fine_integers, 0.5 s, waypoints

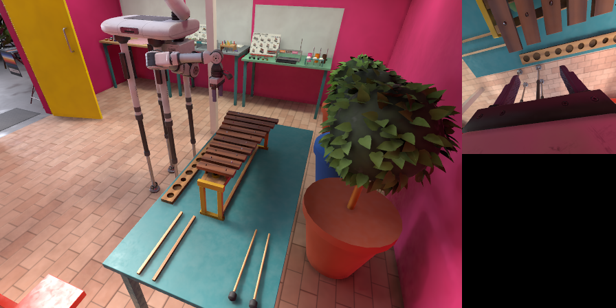R 567 -272 372, 1 -1 -100, 0 -100 1, 80. Base. Camera 1116 -1529 933, -28 77 -58, 94 35 1
56671,-27190,37210,31350,-22,102,8041,0,0,0

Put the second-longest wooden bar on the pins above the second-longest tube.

56282,-27187,37194,31384,-26,18,8041,23,0,0
